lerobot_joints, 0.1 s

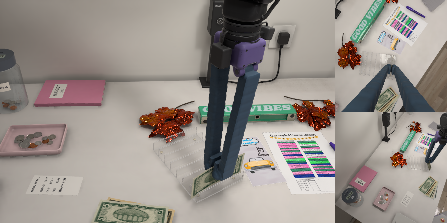R joints -3 48 104 0 29 21, 727 31 823, 0 0 -100, -31 -95 0, 1. Torso joints 222. Camera 252 -195 1330, 64 51 -58, 64 -77 3
{"j1.pos": -2.6, "j2.pos": 47.6, "j3.pos": 103.8, "j4.pos": -0.3, "j5.pos": 28.6, "j6.pos": 20.8, "grip.pos": 1, "t1.pos": 221.8}

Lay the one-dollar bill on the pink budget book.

{"j1.pos": -2.6, "j2.pos": 46.2, "j3.pos": 103.7, "j4.pos": -0.3, "j5.pos": 30.2, "j6.pos": 20.8, "grip.pos": 0, "t1.pos": 221.8}
